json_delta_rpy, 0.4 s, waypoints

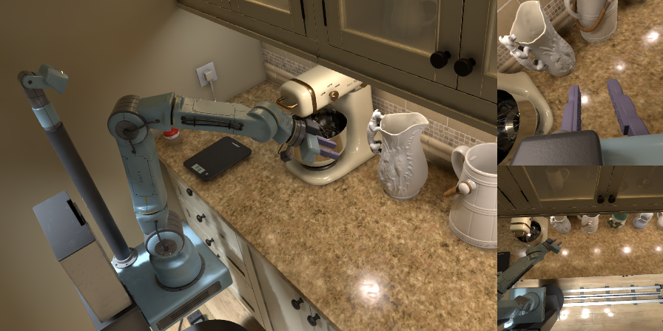R 487 -303 295, 69 -44 -58, -56 -83 -3, 32. Base. Camera -129 -1070 1036, 35 71 -61, 80 -56 -20

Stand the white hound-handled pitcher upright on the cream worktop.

{"done": true}
